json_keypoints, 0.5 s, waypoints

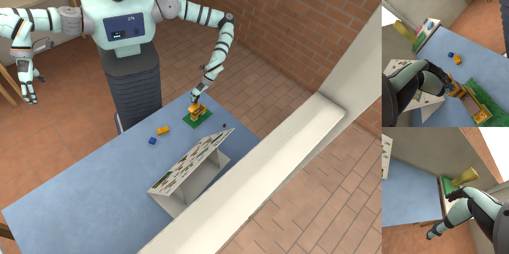R 450 -379 485, 0 0 -100, 94 -34 0, 81, tips 13 -10 103, 18 89 104, 3 89 105. L 425 254 163, 0 0 -100, -41 91 0, 7, tips 14 -29 105, 18 -47 105, 3 -50 105. Camera 1169 -124 1156, -50 24 -83, 36 93 6
{"right": {"points": [449.1, -379.3, 604.7, 402.4, -361.8, 484.5, 496.8, -396.4, 484.8], "thumb": [12.7, -10.3, 103.3], "index": [17.8, 89.0, 104.3], "middle": [3.4, 89.5, 105.3]}, "left": {"points": [425.1, 254.6, 283.4, 419.5, 266.5, 163.4, 430.3, 242.2, 163.4], "thumb": [13.6, -29.3, 104.6], "index": [17.8, -46.7, 104.8], "middle": [3.1, -50.4, 105.5]}}

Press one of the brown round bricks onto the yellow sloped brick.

{"right": {"points": [449.0, -379.5, 604.6, 402.3, -361.8, 484.5, 496.8, -396.5, 484.8], "thumb": [12.6, -10.2, 103.3]}, "left": {"points": [423.0, 254.5, 281.2, 418.7, 263.5, 161.2, 426.9, 245.2, 161.2], "thumb": [12.8, -34.3, 103.1], "index": [17.8, -45.2, 104.8], "middle": [3.6, -47.0, 104.0]}}
